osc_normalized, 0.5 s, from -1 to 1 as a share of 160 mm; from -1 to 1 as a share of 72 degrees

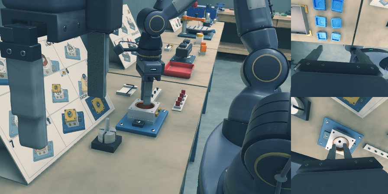R 370 -168 77, 0 0 -100, 49 -87 0, 23. L 303 385 283, 0 0 -100, 0 -100 0, 110. Base. Camera 167 624 402, 23 -90 -36, -96 -27 7

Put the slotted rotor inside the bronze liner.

[0.104, 0.479, 0.144, -0.001, 0.000, -0.179, 0.51, 0.000, 0.000, 0.000, 0.000, 0.000, 0.000, -1.00, 0.000, 0.000, 0.000]
